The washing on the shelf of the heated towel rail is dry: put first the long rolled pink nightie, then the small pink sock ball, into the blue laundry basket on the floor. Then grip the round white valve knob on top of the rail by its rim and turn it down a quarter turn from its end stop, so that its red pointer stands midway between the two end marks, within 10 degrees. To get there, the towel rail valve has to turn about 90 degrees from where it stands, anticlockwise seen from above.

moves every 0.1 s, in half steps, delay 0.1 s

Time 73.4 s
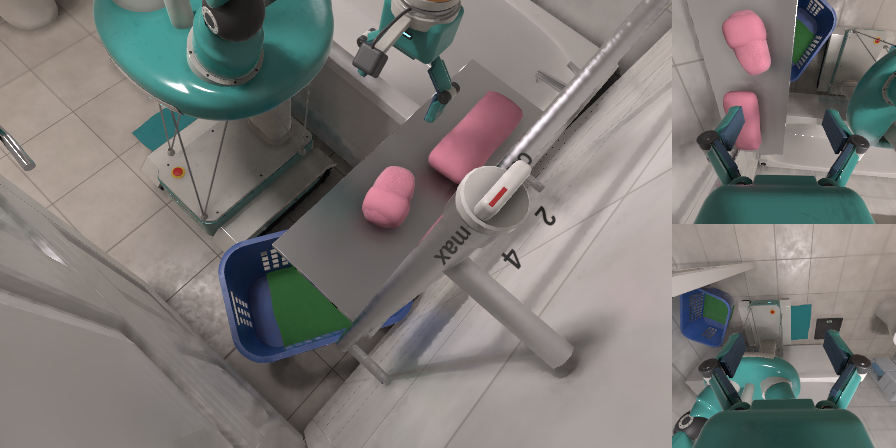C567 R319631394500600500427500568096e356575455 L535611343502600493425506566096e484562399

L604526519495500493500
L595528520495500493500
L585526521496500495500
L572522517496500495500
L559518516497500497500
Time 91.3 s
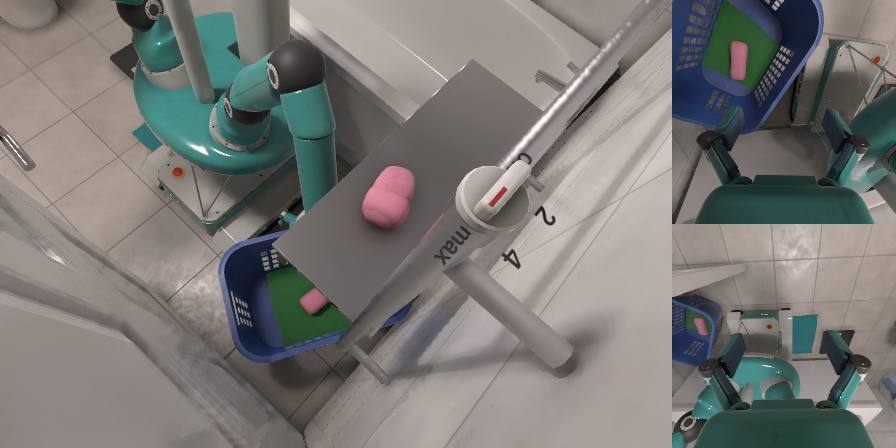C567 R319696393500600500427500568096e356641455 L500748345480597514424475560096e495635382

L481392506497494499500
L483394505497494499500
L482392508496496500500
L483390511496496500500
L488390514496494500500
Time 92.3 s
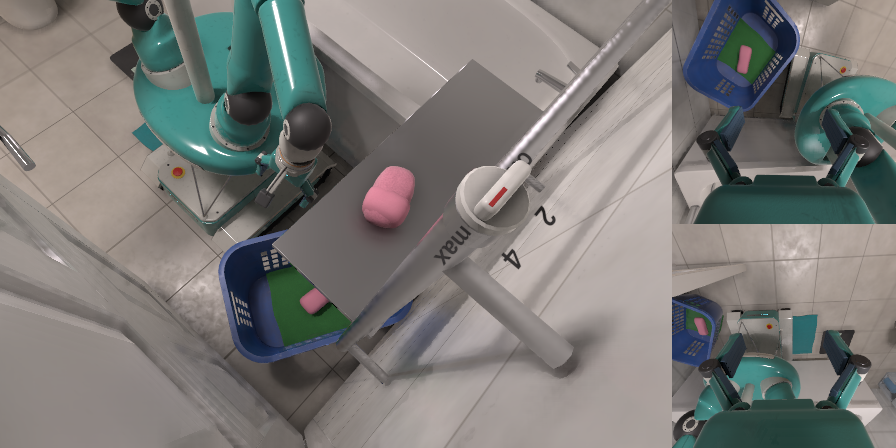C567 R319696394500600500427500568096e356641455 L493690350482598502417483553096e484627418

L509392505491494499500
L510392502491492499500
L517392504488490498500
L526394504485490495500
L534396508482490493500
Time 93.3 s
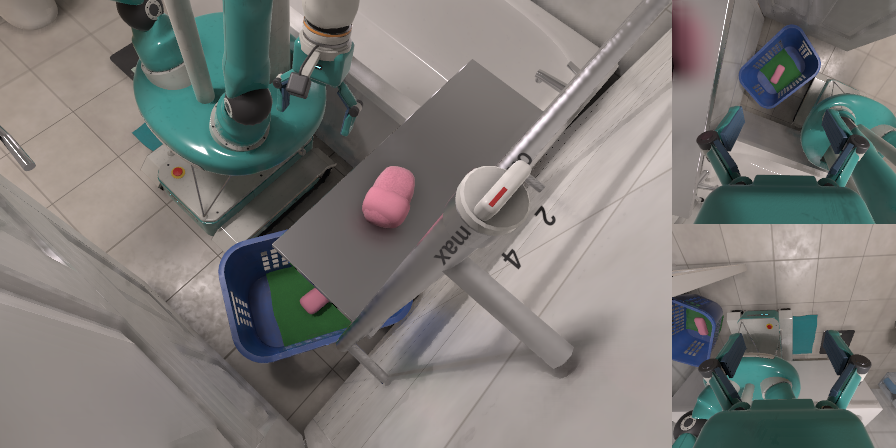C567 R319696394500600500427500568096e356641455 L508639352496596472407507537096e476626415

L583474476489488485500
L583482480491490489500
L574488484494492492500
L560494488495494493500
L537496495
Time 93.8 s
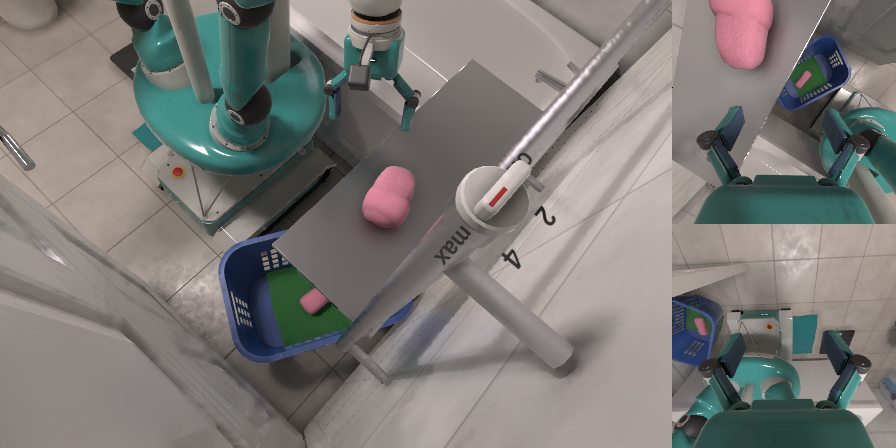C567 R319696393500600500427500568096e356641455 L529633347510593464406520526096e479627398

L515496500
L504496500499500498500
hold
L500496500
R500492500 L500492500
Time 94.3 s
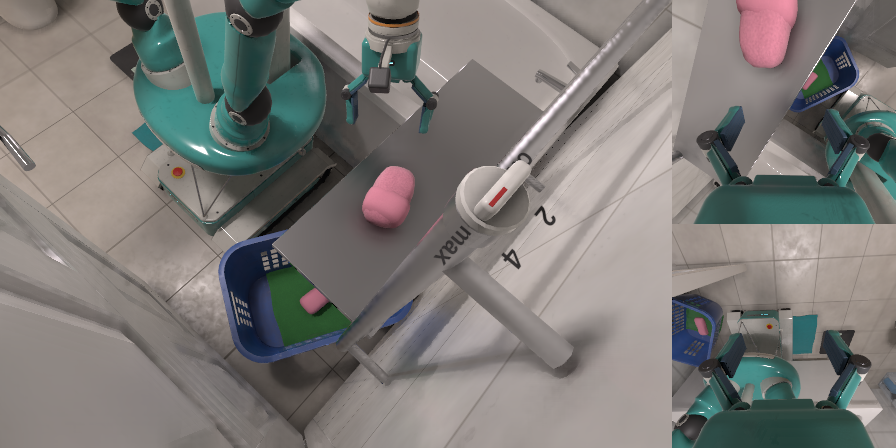C567 R319696394500600500427500568096e356641455 L534633346513592463406523525096e481628396

R500480500e500484500 L500482500e498484501
R501466502e500468500 L501468502e496466502
R501456502e500458500 L501454502e500460500
R500446500e502458499 L500446500e511462495
R500446500e502458499 L502448499e511462495
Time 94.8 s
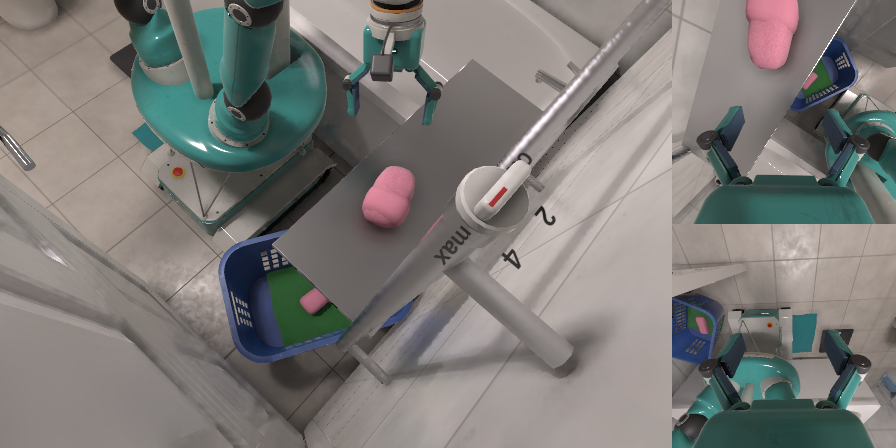C567 R319689394500600500427500568096e356633455 L534625346513592463406523525096e483620395

R502454499e500460500 L503454501e502460499
R500456500e500458500 L500454500e500460500
R500456500e500458500 L500456500e498458501
R500456500e500458500 L500456500e498458501
R500456500e500458500 L501454502e498458501
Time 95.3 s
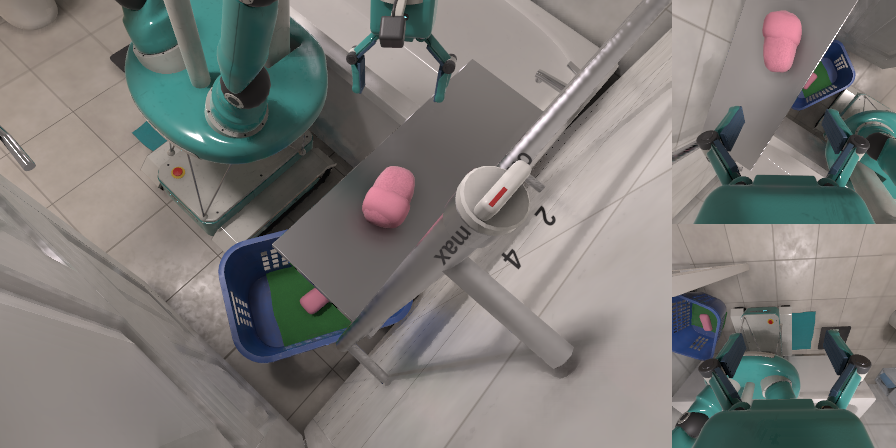C567 R319676393500600500427500568096e356621455 L534613346513592463406523525096e483608395

R500454500e500458500 L501454502e500458500
R501456502e501458502 L500456500e498458501
R501460502e501458502 L500460500e494458502
R500470500e499460503 L500470500e484456509
R500484500e498476501 L500484500e488472507
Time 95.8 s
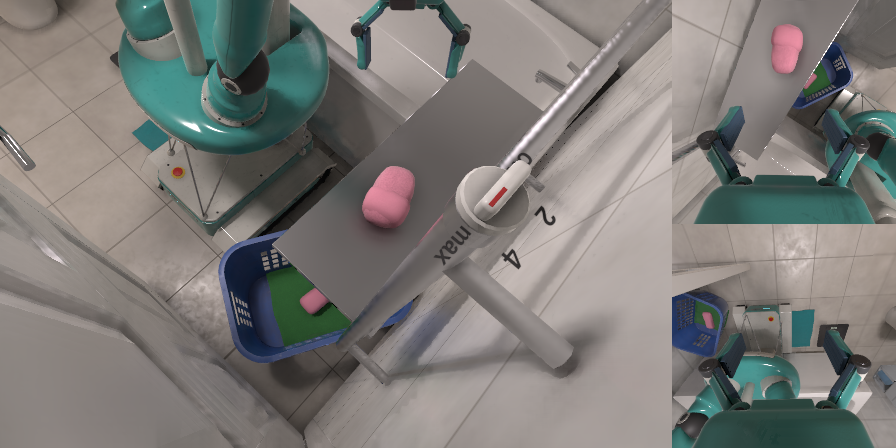C567 R319665394500600500427500568096e356609455 L534602346513592463406523525096e482597396

hold
hold
hold
hold
L507516480502502506500
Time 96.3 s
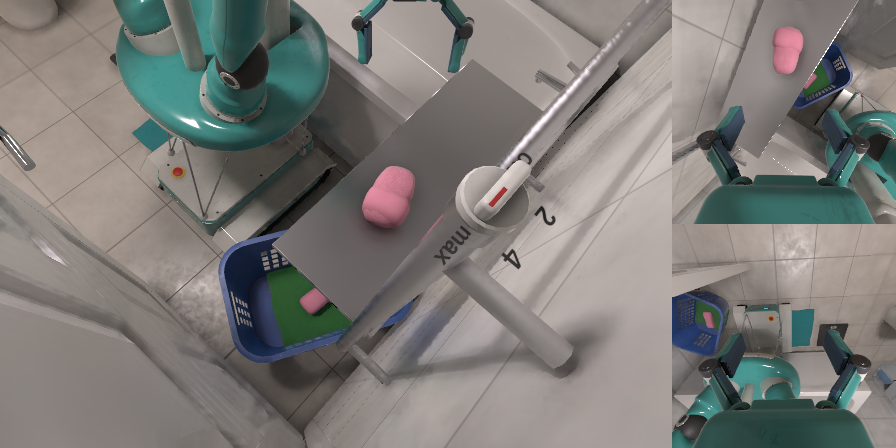C567 R319664394500600500427500568096e356608455 L534601346513592463406523525096e481596396

L511536459507506510500
L512548447509510511500
L510550446509510511500
L506548443509508511500
L508548442509506511500
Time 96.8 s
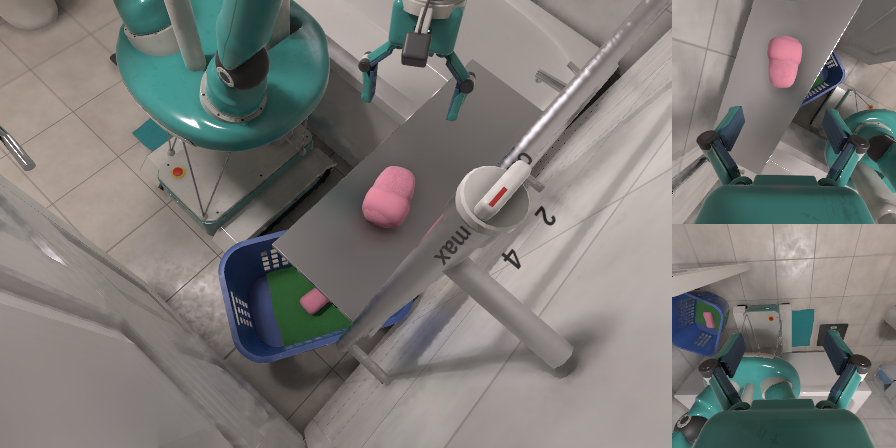C567 R319664394500600500427500568096e356608455 L536611336503595468406513531096e490598392

L506544448508506510500
L503534460505506507500
L500516478
L500502496501500502500
hold
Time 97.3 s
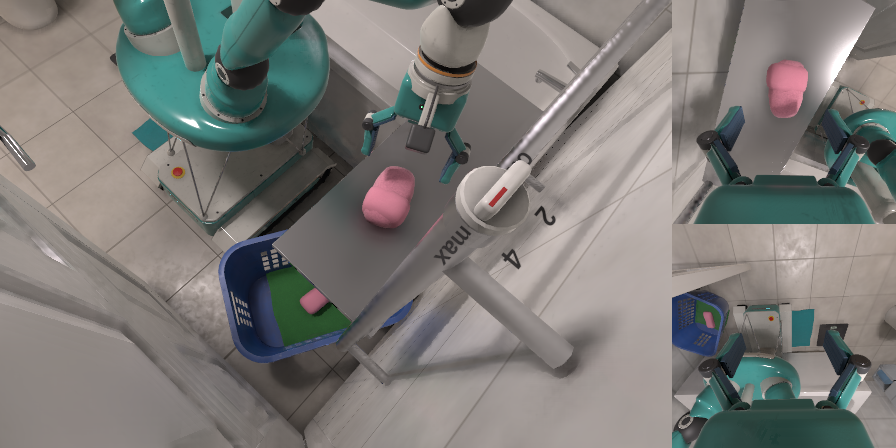C567 R319664393500600500427500568096e356608455 L537622323495597475407504537096e499604383

hold
L496514495502504499500
L492532486502508499500
R500496500 L492544482503508501500
L495548483503506501500
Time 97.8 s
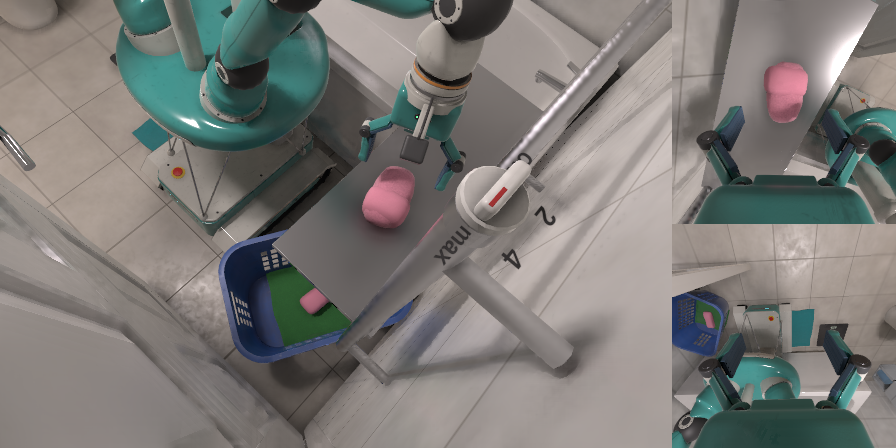C567 R319664394500600500427500568096e356608455 L535627321494597477408504540096e497603384

L496546484
L499542487
L499534492
L498526496
L499512498
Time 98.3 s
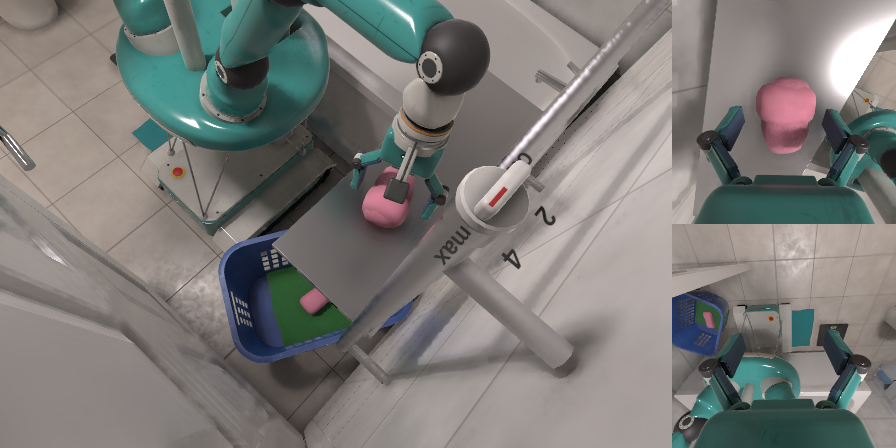C567 R319664393500600500427500568096e356608455 L535639318493597478409503542096e496602385

hold
L500496500
L500496500500500500460
L500496500500500500460
L500498500500500500460
hold
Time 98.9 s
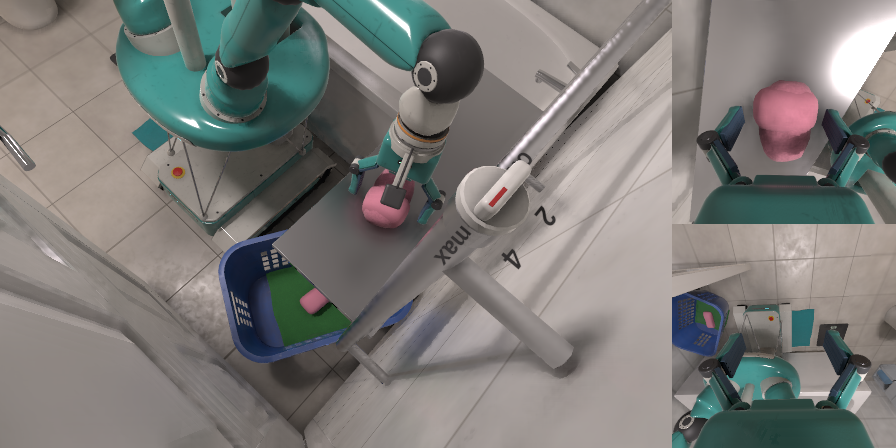C567 R319664393500600500427500568096e356608455 L534641317493597478409503542092e496602385

L500498500500500500460
L500496500500500500460
L500498500500500500460
L500498500500500500490
L500500500500500500490
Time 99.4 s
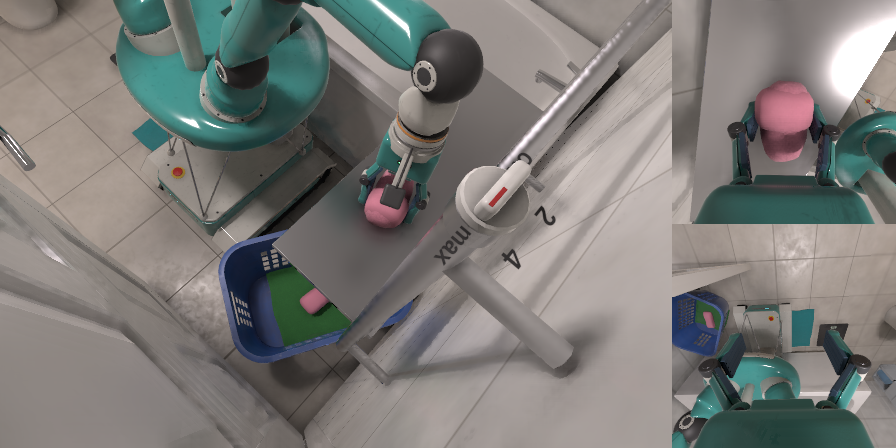C567 R319664394500600500427500568096e356608455 L534641317493597478409503542057e495602385

L502500499500500500490
L502500499500500500490
L502500499500500500490
L500500500500500500490
L502500499500500500490
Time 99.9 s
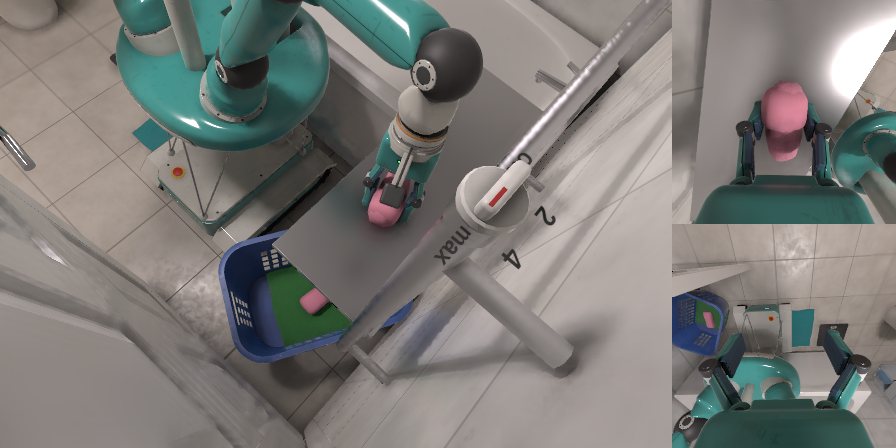C567 R319664394500600500427500568096e356608455 L534641317493597477409503542044e495602385

L502500499500500500490
L501502497500500500490
L501502497500500500490
L501502497500500500490
L500498500
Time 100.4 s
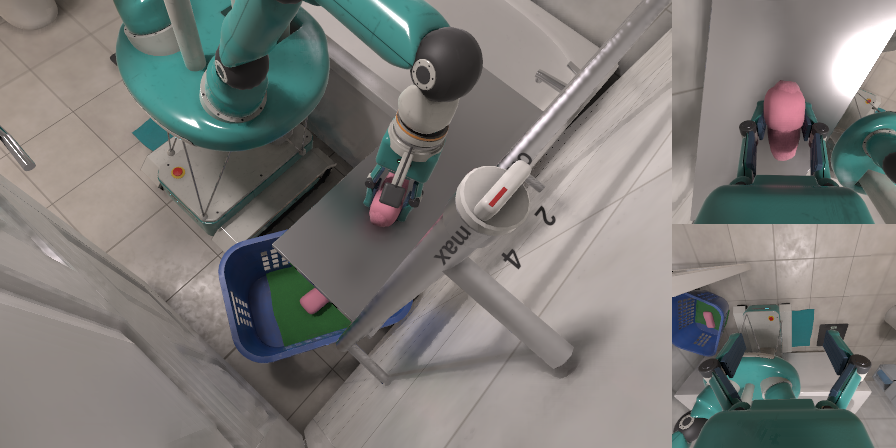C567 R319664394500600500427500568096e356608455 L534640317493597477409503542040e495602385

L497482503
L490460508499500498500
L472442516498500496500
L454440524
L432456533
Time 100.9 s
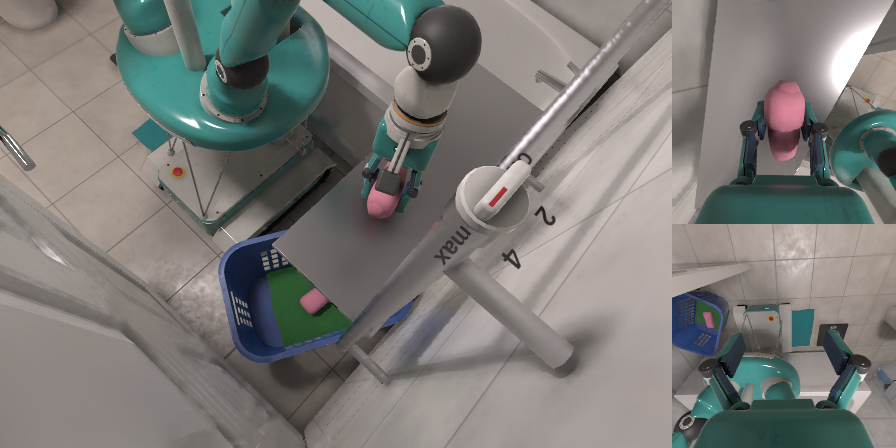C567 R319664393500600500427500568096e356608455 L530632320495597477409505542040e493600389

L416476542503502503500
L408496545506504504500
L408512545507504506500
L418520541506504508500
L428522539506504508500
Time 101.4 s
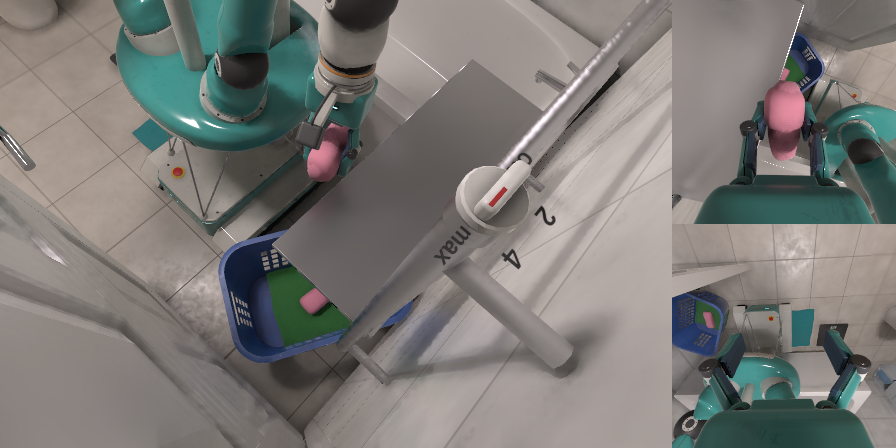C567 R319664393500600500427500568096e356608455 L507630331493598480410502544040e487595408

L435520536505504507500
L445514530504504505500
L468506518
hold
hold
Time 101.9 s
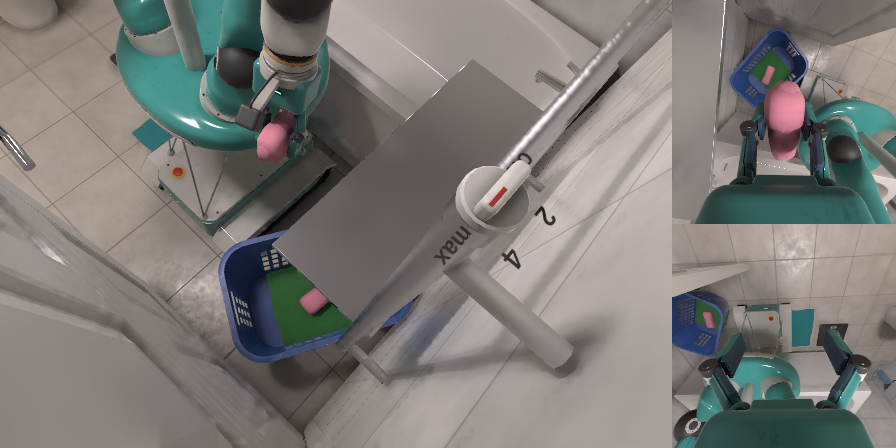C567 R319664394500600500427500568096e356608455 L493635339488598484411497546040e490596417

hold
L500498500
R501504502e500508500 L500504500e499508498
R500516500e500520500 L500518500e499520498
R500530500e500534500 L500530500e499532498
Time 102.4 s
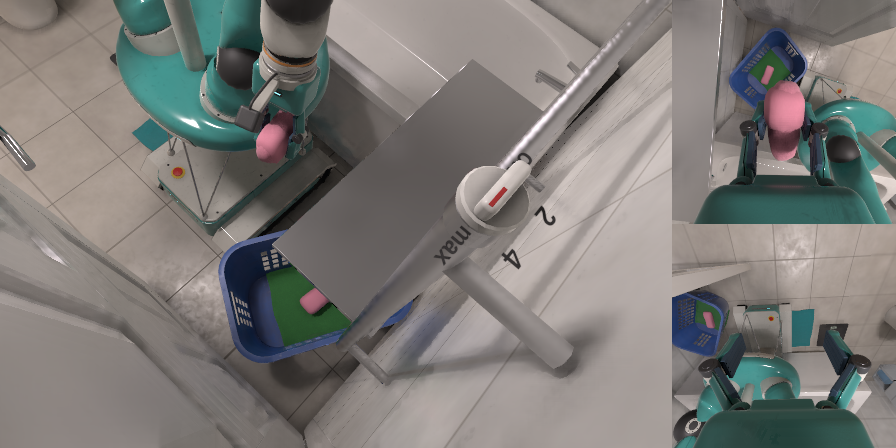C567 R319665394500600500427500568096e356610455 L493636338488598484411497546040e490598417

R500542500e500540500 L500540500e498540501
R501548502e499542503 L501548502e496542502
R501544502e501540502 L501546502e496540502
R500538500e500540500 L501538502e499540498
R500536500e500540500 L500534500e499540498
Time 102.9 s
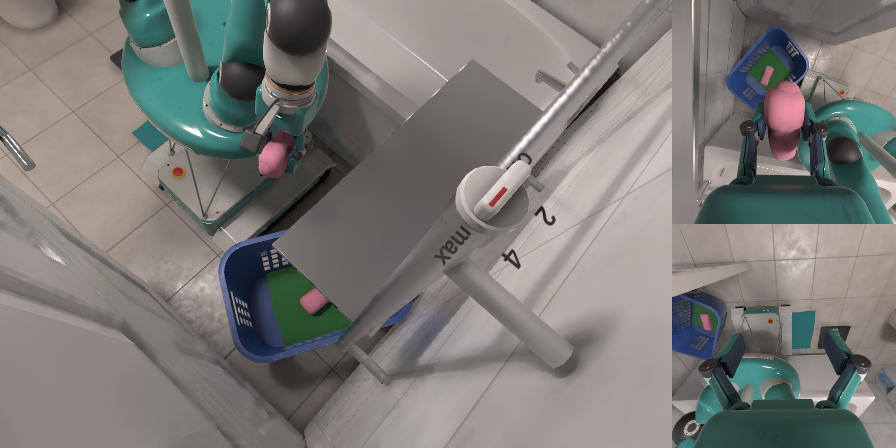C567 R319678394500600500427500568096e356622455 L493649339488598484411497546040e489609417

R500536500e500540500 L500534500e499540498
R501534502e500540500 L500536500e499540498
R501536502e500540500 L501536502e499540498
R502536499e500540500 L501536502e499540498
R500536500e500540500 L500536500e499540498
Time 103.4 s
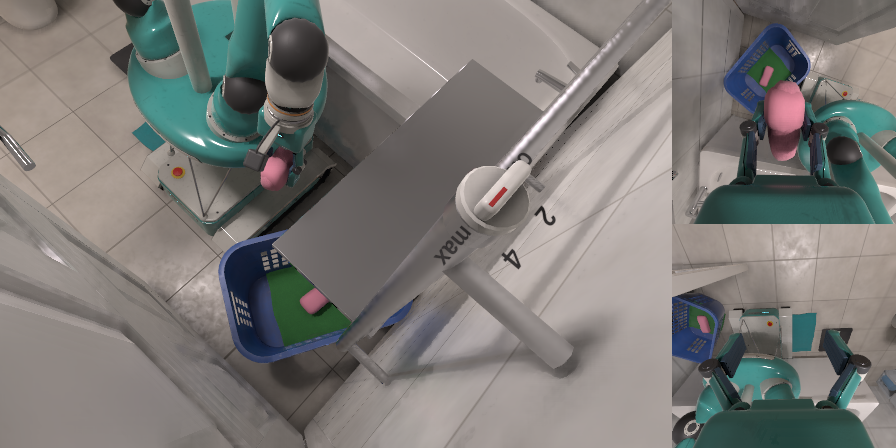C567 R319688394500600500427500568096e356631455 L493659338488598484411497546040e489618417

R500534500e500540500 L500534500e499540498
R500528500e502540499 L500526500e500540496
R500514500e502528499 L501514502e500530496
hold
hold
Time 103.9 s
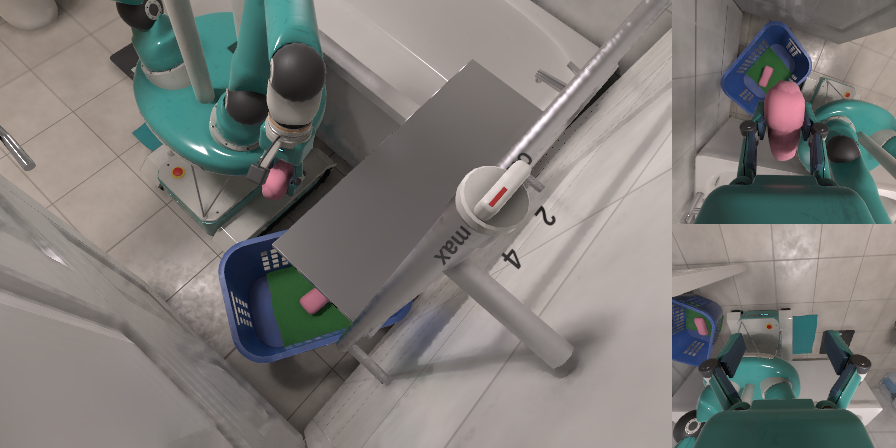C567 R319697393500600500427500568096e356641455 L493667339488598484411497546040e490629417

hold
L500498500
hold
L500510500501500502500
L499536498503502501500
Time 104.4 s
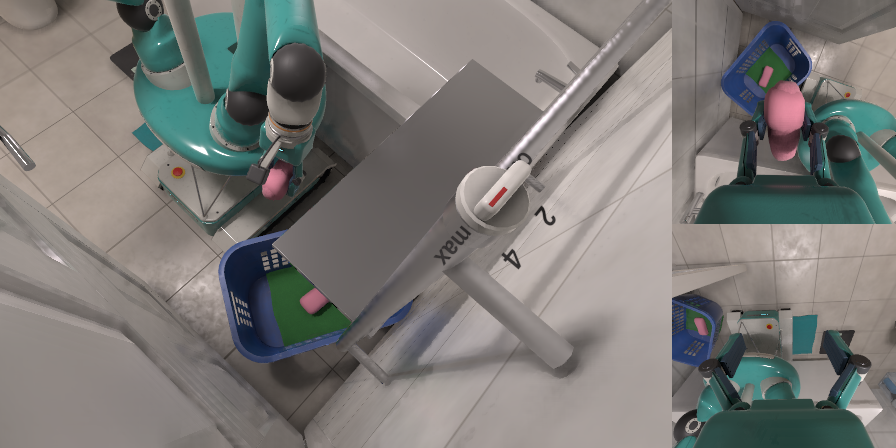C567 R319697394500600500427500568096e356641455 L493668339488598484412496546040e489628417

L495560493504502500500
L489574489507502501500
L489584489507502501500
L490592491507502501500
L490594491508502503500
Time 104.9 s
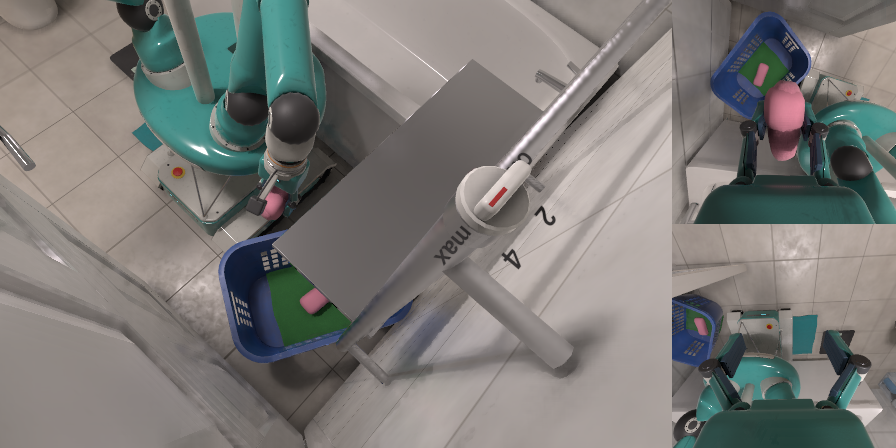C567 R319697393500600500427500568096e356641455 L491691336486599491413492548040e488628412

L492596490508504503500
L493600488507504501500
L495602487505502502500
L496602486506502504500
L497602488508502503500
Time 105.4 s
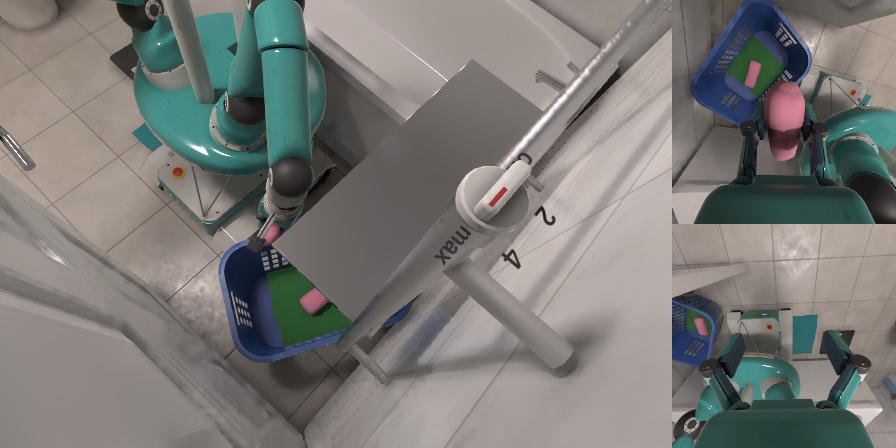C567 R319697393500600500427500568096e356641455 L489720332483599499414486550040e490630397

L496600491508502503500
L492596490506502504500
L493596490506502504500
L497600488506502504500
L499602487506502504500
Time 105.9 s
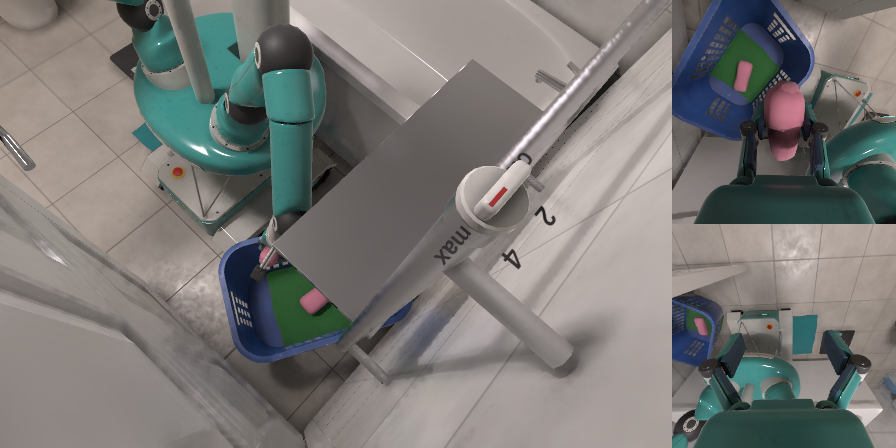C567 R319697393500600500427500568096e356641455 L487749329479598507416478550040e495639374

L497600488505502502500
L497598488505502502500
L496598486503502503500
R503496501 L495600487503502503500
L496604491503502503500
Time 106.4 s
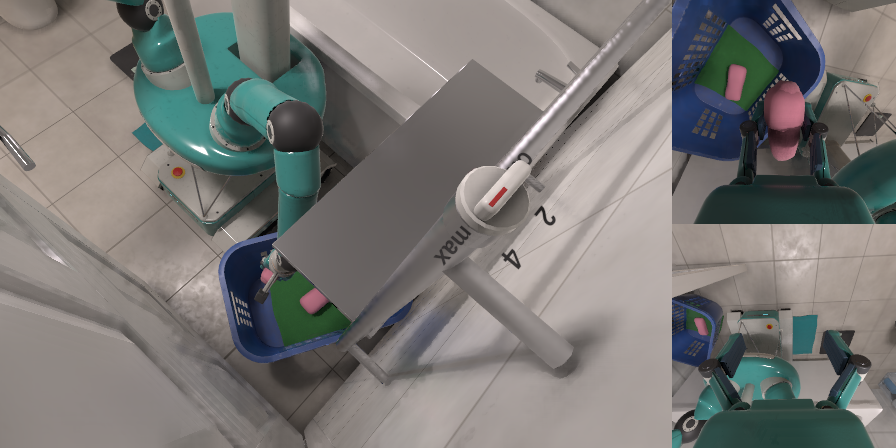C567 R319697394500600500427500568096e356641455 L486778326476596513418473551040e500658352

L500604494503502503500
L501598493503502503500
L500594494
L497596497501500502500
L497598497501500502500
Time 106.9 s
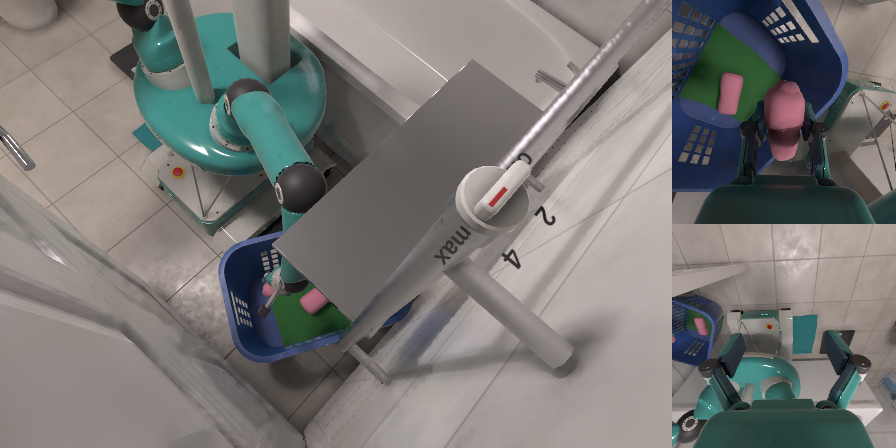C567 R319697394500600500427500568096e356641455 L485804324474595516420469551040e502678340

L498598494501502502500
L498598494499502503500
L496598495
L495598498
L493600499496500500500
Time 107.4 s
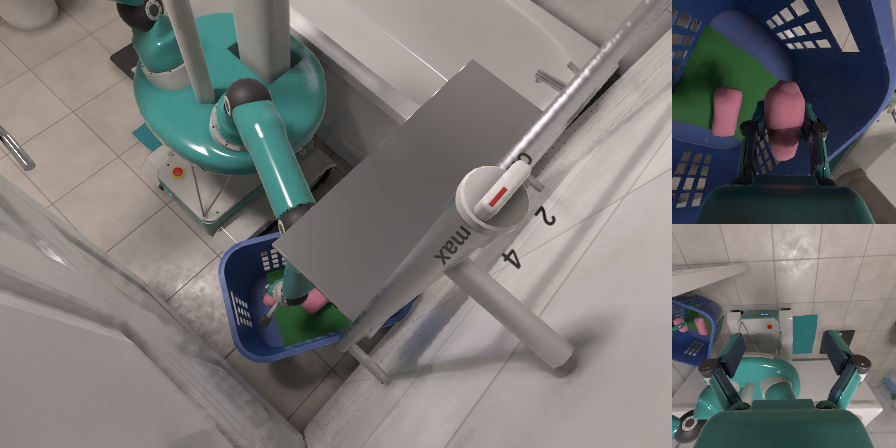C567 R319697394500600500427500568096e356641455 L484835323472594518421467552040e503711333

L493602499494500500500
L496600500493500499500
L498598501492498497500
L498600501490498498500
L500596500490498496500
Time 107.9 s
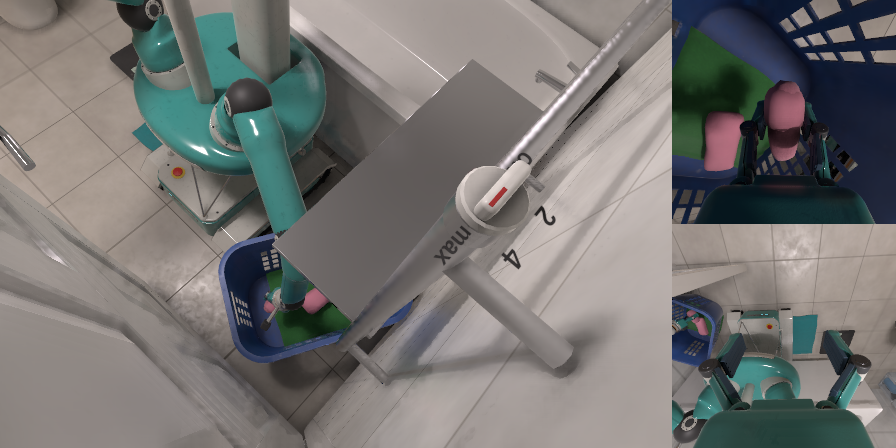C567 R319697394500600500427500568096e356641455 L483865323473595512420470553040e499740338

L503586501487498495500
L500574500487498495500
L497564499488498497500
L497552499490500496500
L500542500491498495500
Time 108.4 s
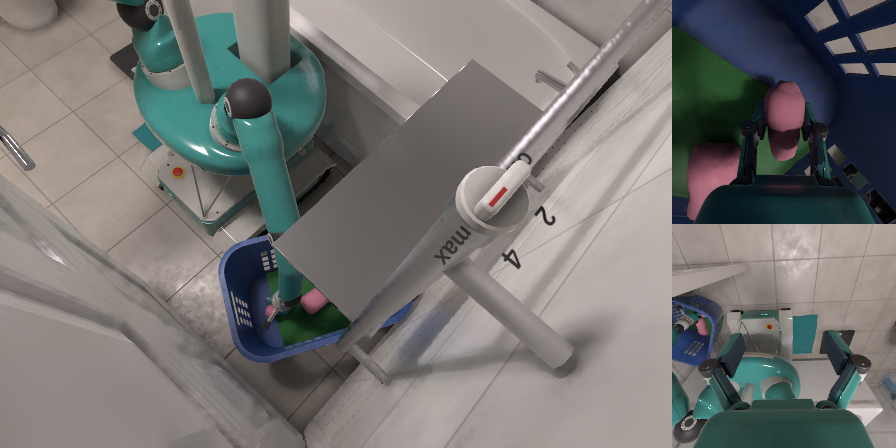C567 R319697394500600500427500568096e356641455 L483886323476597502419479555040e493762349

L502526499492498497540
L502510499495500498540
L501500497499500498540
hold
L500496500
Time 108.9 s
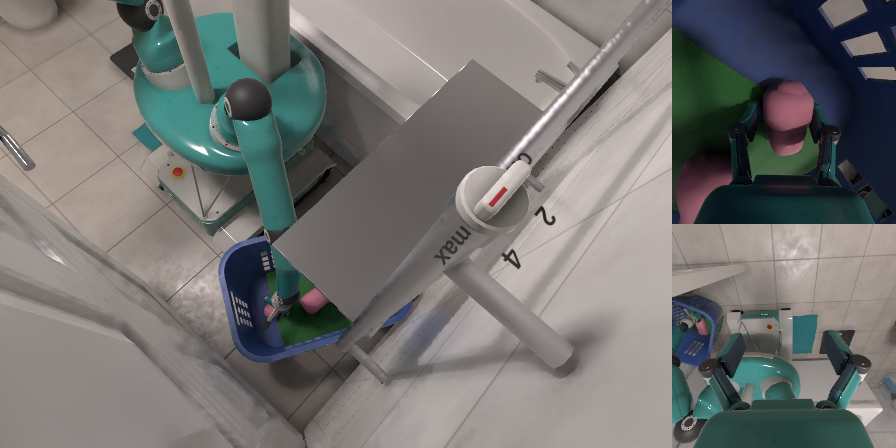C567 R319697394500600500427500568096e356641455 L483890323478598499418482555067e491767352

hold
hold
hold
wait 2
R500496500 L500494500
R500490500e500494500 L500490500e502492499
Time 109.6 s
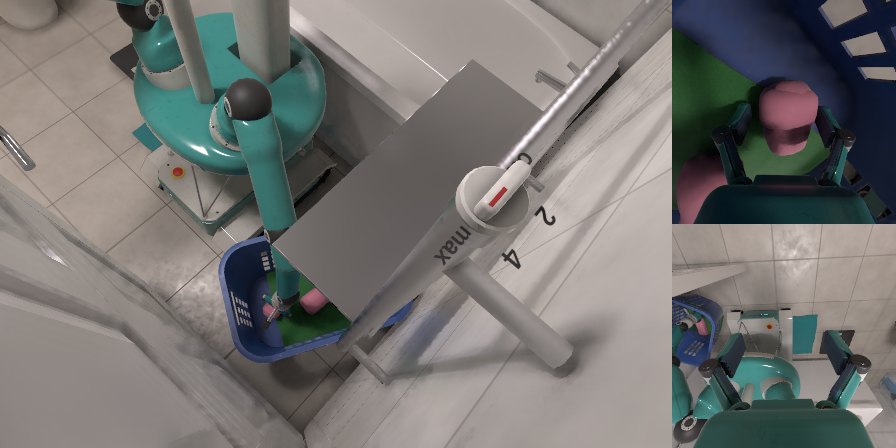C567 R319697394500600500427500568096e356641455 L483889323478598499418482555081e491767352

R500482500e500486500 L500484500e501488502
R501476502e500478500 L498476501e499480503
R501470502e500472500 L498470501e501474502
R501464502e500466500 L500464500e501468502
R500458500e500462500 L500458500e502460499
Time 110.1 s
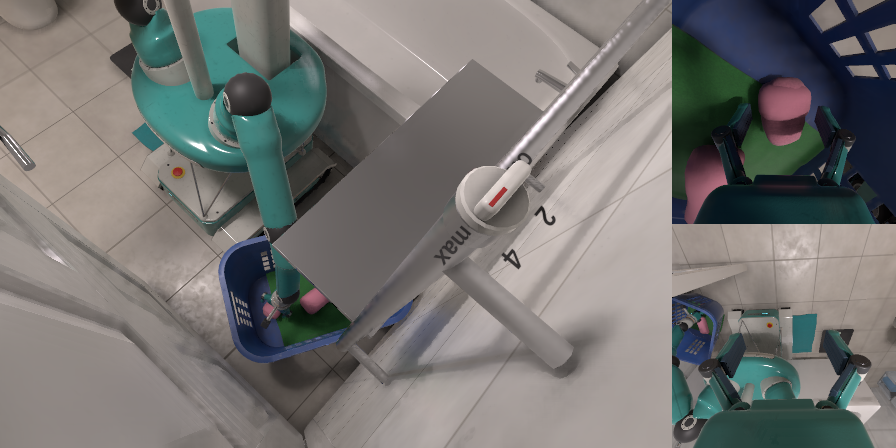C567 R319691394500600500427500568096e356636455 L483884323478598499418482555081e491762352

R500452500e500460500 L500450500e506450493
R500446500e502460499 L500446500e508442488
R503452501e500460500 L500452500e504452494
R502456499e500460500 L500456500e502458499
R500456500e500460500 L501458502e501460502
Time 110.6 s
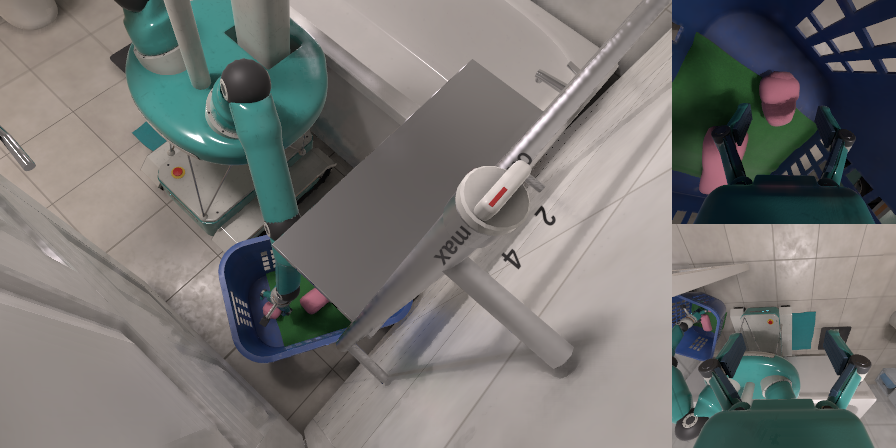C567 R319677393500600500427500568096e356623455 L483870323478598499418482555081e492746350

R500456500e500460500 L500456500e501460502
R501458502e500458500 L501456502e501460502
R500456500e500458500 L500456500e501460502
R500454500e500460500 L500456500e500458500
R500458500e500460500 L500458500e500460500
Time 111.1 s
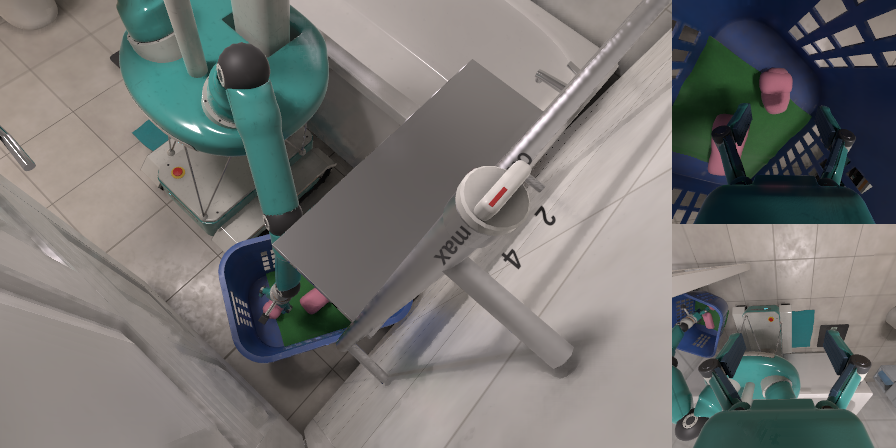C567 R319666393500600500427500568096e356612455 L483859323478598499418482555080e492735350

R501460502e500460500 L500460500e499464503
R501456502e500460500 L500456500e502460499
R500456500e500460500 L500456500e502458499
R500458500e500460500 L500458500e501462502
R501458502e500460500 L499460503e499464503
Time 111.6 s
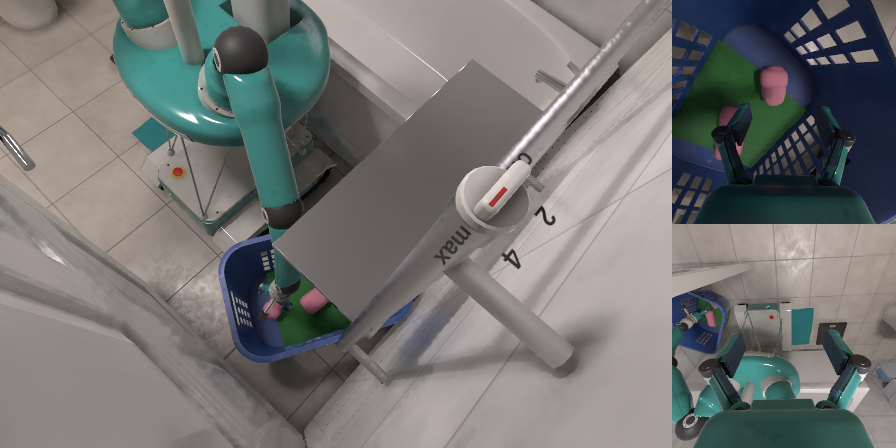C567 R319656393500600500427500568096e356603455 L483849323478598499418482555080e492726350

R501458502e500460500 L500458500e501462502
R501456502e500460500 L500454500e502458499
R500456500e500458500 L500456500e502458499
R500456500e500460500 L500458500e501462502
R500458500e500460500 L500460500e499464503
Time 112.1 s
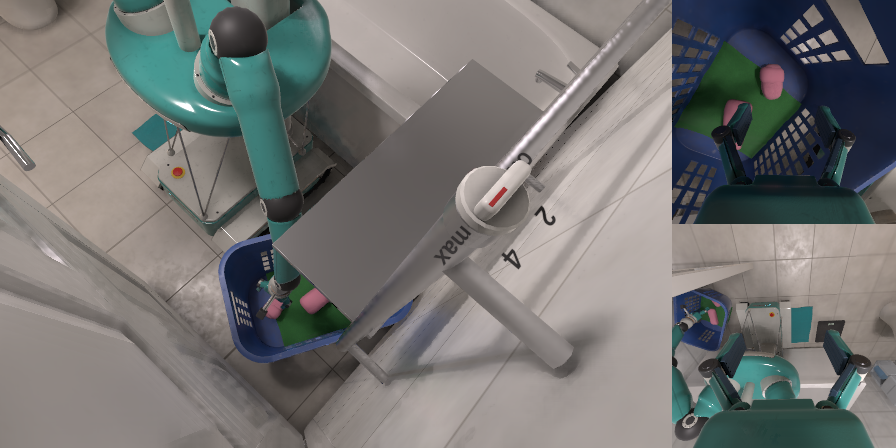C567 R319644394500600500427500568096e356590455 L483837323478598499418482555081e492713350

R502456499e500460500 L500456500e502460499
R503458501e500460500 L500456500e502460499
R501456502e500460500 L502456499e502458499
R501458502e500460500 L501458502e501462502
R500458500e500460500 L500458500e501462502
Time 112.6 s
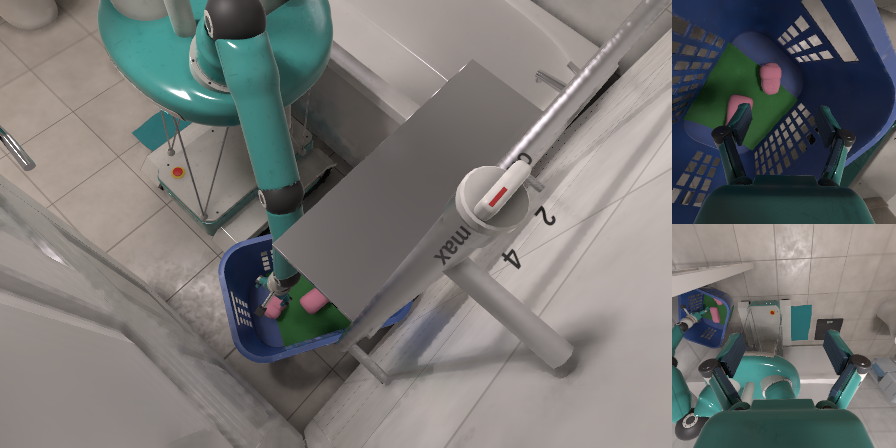C567 R319633394500600500427500568096e356579455 L483825323478598499418482555081e492702350

R500456500e500460500 L500458500e500462500
R500456500e500460500 L500458500e500460500
R501458502e500460500 L500458500e501462502
R501458502e500460500 L500458500e500460500
R501458502e500460500 L500456500e502460499
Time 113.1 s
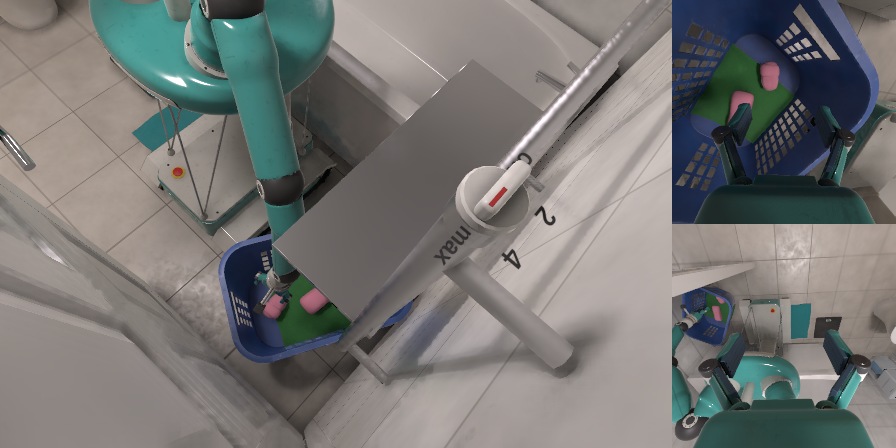C567 R319622394500600500427500568096e356568455 L483815323478598499418482555081e492691350

R500456500e500460500 L500456500e502458499
R500456500e500460500 L500458500e501460502
R501458502e500460500 L500458500e501462502
R503460501e500460500 L501460502e499464503
R500462500e500460500 L501462502e499468507
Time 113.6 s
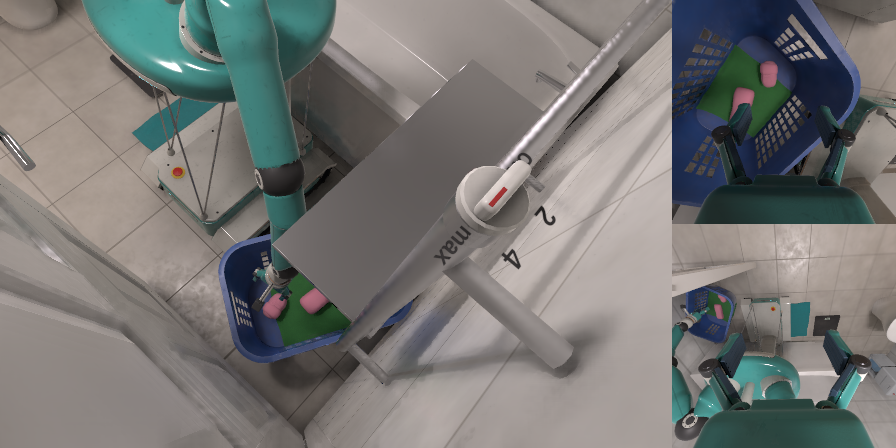C567 R319611394500600500427500568096e356557455 L483804323478598499418482555081e492680350

R500468500e498460501 L500468500e493478514
R501478502e499470503 L500476500e494484511
R501484502e501484502 L500484500e499488503
Re500494500 L500490500e502492499
Le501496497
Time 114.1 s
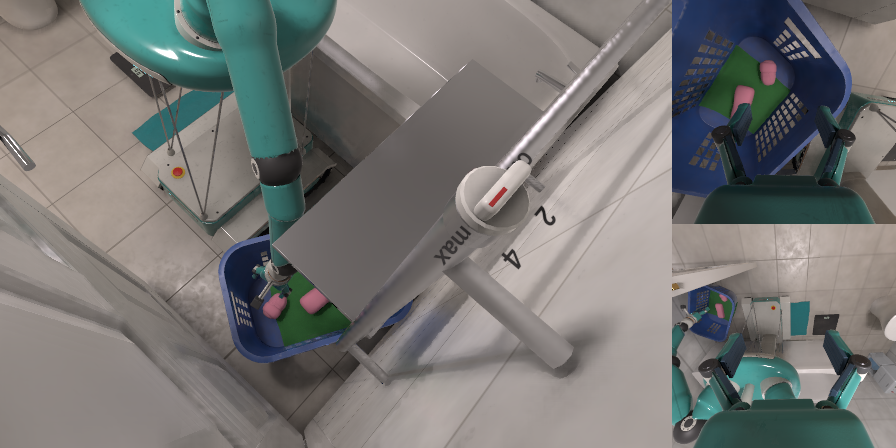C567 R319606394500600500427500568096e356550455 L483799323478598499418482555080e491676352

hold
hold
L484478487503502501500
L466456475505502502500
L453442466507504501500
L446434464507504501500
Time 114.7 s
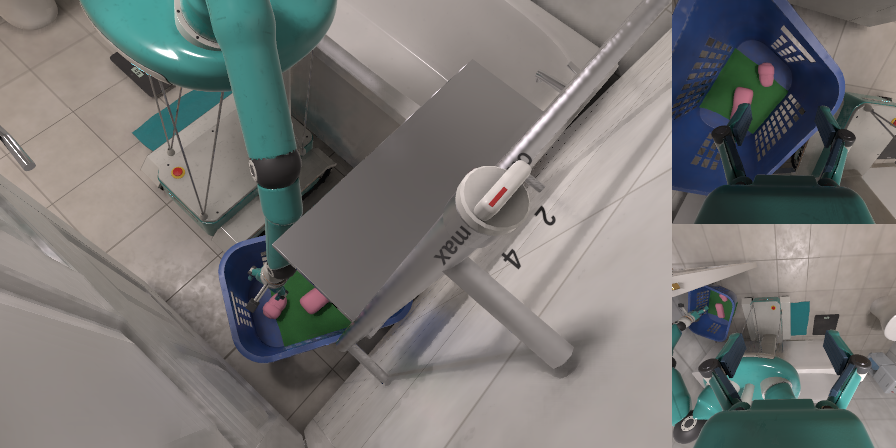C567 R319606393500600500427500568096e356550455 L479794321477597501419481555081e490671348

L444424465507504501500
L445416467507504501500
L444410469507504501500
L444404471506504500500
L452400475
